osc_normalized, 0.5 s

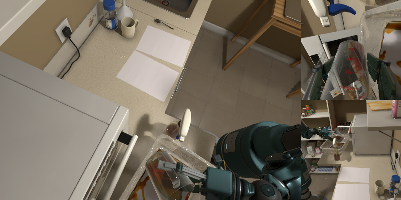R 510 329 211, 91 17 -37, -40 20 -89, 115. Camera 637 363 858, 4 -38 -93, -91 -39 12

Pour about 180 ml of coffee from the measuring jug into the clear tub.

[-0.008, 0.013, 0.085, -0.107, -0.137, -0.005, -0.29]
